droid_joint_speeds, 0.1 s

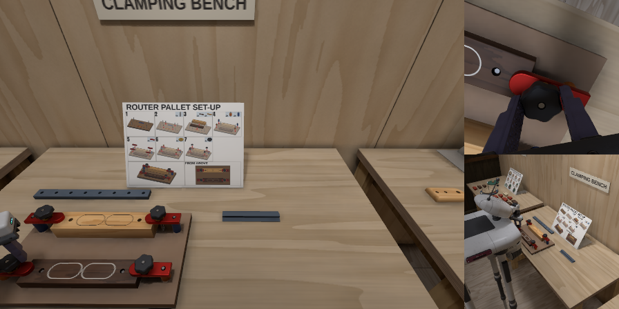R joints -104 95 88 86 85 92 165, 516 505 87, 1 0 -100, -56 83 0, 40. Torso joints 555. Base. Head 0 37. Camera 257 0 581, 80 0 -60, 0 -100 0

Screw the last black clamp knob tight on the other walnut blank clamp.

[0.00, 0.00, 0.00, 0.00, 0.00, 0.00, 0.04, 0.51, 0.000, 0.000, 0.000, 0.00, 0.00, 0.00]
